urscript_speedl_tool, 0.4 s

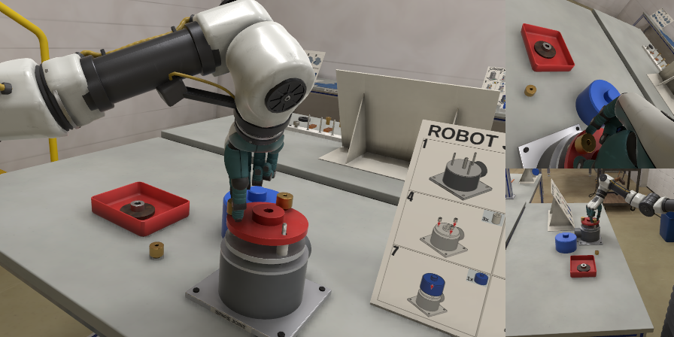R -4 237 521, 0 100 0, -10 0 100, 17, tips 15 24 124, 15 70 126, 6 43 74, -10 40 66, -21 39 59. Base. Camera 387, 3 33 94, 100 -8 0

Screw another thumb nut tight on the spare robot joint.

speedl(in_tool([0.000, 0.003, 0.000, 0.00, -0.01, -0.05]), a=5)
rq_move(209)
set_thumb([0.000, 0.000, 0.000])
set_index([0.000, 0.000, 0.000])
set_middle([0.000, 0.000, 0.000])
set_ring([0.000, 0.000, 0.000])
set_little([0.000, 0.000, 0.000])
set_base([0.000, 0.000, 0.000])
